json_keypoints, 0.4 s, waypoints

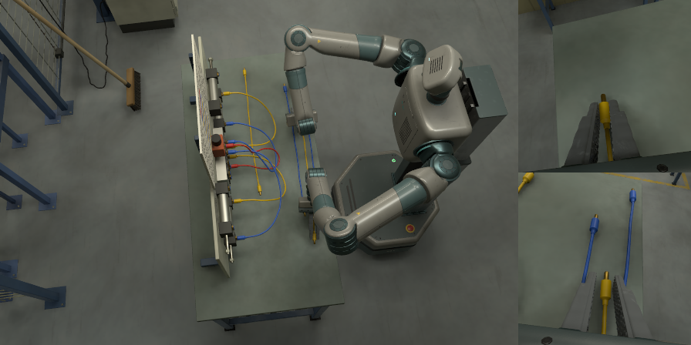R 491 -255 879, 2 -71 -70, -100 -4 1, 25. L 502 332 880, 8 70 -71, 99 -12 0, 15. Base. Camera 706 783 2715, -1 -38 -93, -99 11 -4
{"right": {"points": [488.3, -170.3, 964.0, 512.8, -254.6, 879.3, 468.3, -256.3, 879.7]}, "left": {"points": [492.3, 247.7, 965.1, 519.0, 329.7, 879.9, 484.7, 333.7, 880.0]}, "base": [0.0, 0.0, 0.000]}

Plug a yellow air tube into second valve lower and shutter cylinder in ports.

{"right": {"points": [483.6, -168.3, 950.7, 510.3, -252.2, 866.1, 465.8, -254.5, 866.2]}, "left": {"points": [492.3, 247.8, 965.1, 512.0, 330.6, 879.9, 491.7, 332.9, 880.0]}, "base": [-0.1, 0.0, 0.000]}
